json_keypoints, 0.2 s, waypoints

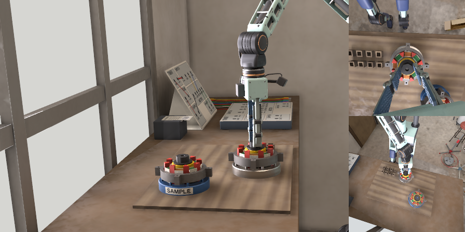R 425 177 114, 0 0 -100, -31 95 0, 43. Base. Camera 272 1652 495, 26 -95 -20, -97 -25 -6
{"arm": {"points": [424.6, 177.8, 234.1, 434.9, 147.7, 114.3, 415.4, 207.1, 114.0]}, "base": [0.0, 0.0, 0.000]}

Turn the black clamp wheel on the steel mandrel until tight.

{"arm": {"points": [424.8, 177.8, 234.1, 431.5, 157.7, 114.2, 418.7, 197.1, 114.1]}}
